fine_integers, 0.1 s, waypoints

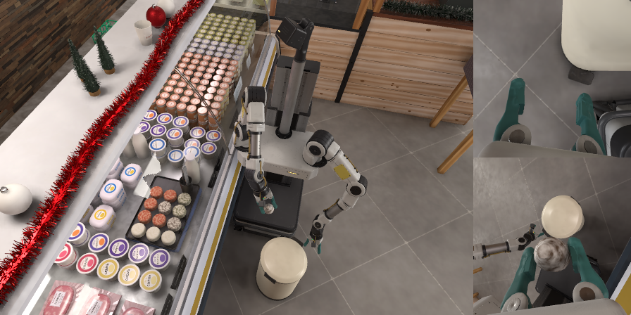R 400 5 770, 25 45 -86, 53 -81 -27, 43. L 313 297 283, 40 3 -92, -37 -91 -19, 71. Camera 1104 2 2007, -60 -13 -79, -24 97 3
40008,541,76959,-26186,-6893,-5129,4254,31289,29739,28322,-29043,6148,-5916,7110

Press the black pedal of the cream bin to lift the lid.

39948,548,73588,-26164,-6867,-5122,3273,31313,29672,24955,-29094,6214,-6012,7110
